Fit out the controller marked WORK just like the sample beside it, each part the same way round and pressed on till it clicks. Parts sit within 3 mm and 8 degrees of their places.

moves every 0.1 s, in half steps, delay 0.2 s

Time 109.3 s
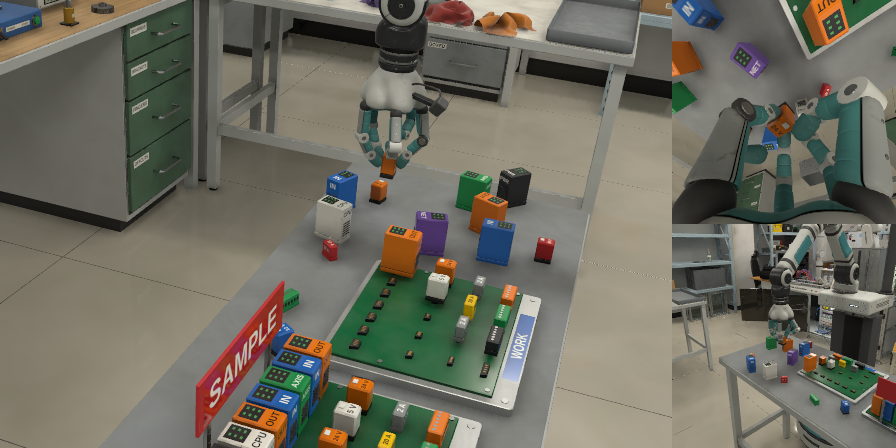C527 R532636570500600500406500533019t500478647i526491609m510512647r491512647l475492608e611512555

R519502408498562499500
R517506407498562499500
R516510409497562501500
R518514410497562501500
R518518410500560500500
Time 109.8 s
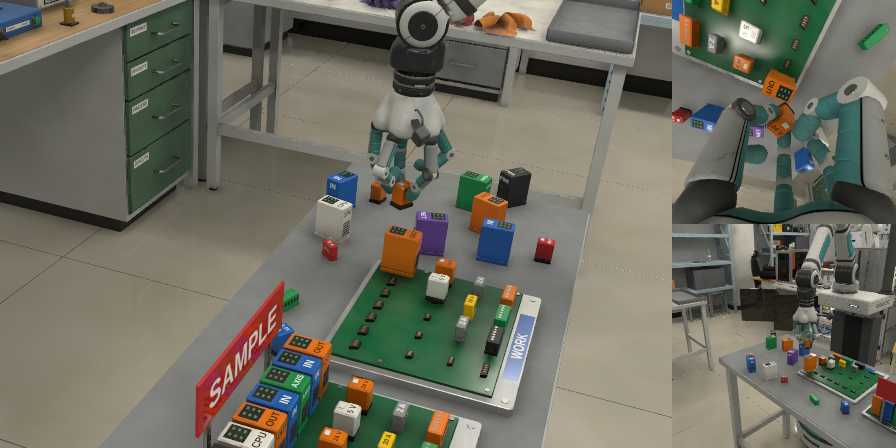C527 R536637544500600499441501581019t500478647i526491609m510512647r491512647l475492608e614509544

R516526409500560500500
R515532411497560501500
R517538414497558501500
R516544416497556501500
R513548421497550501500
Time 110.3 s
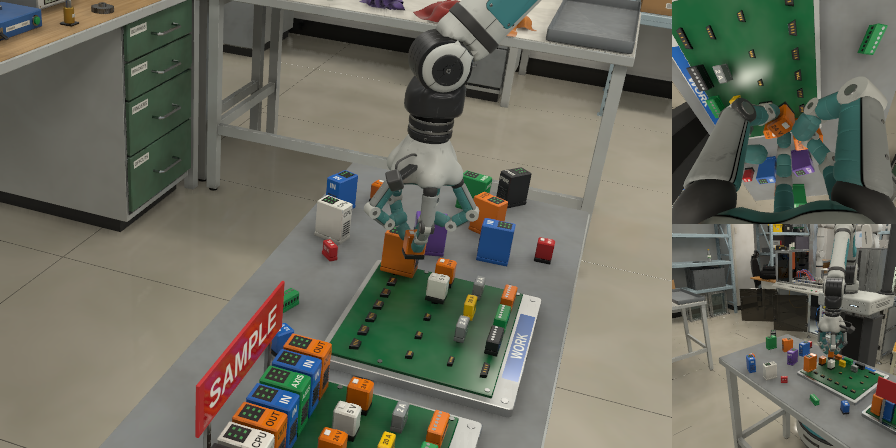C527 R540645518499600499495501600019t500478647i526491609m510512647r491512647l475492608e613510534

R513550432499542502500
R510544450500530500500
R506532470498516499500
R504520486497506501500
hold
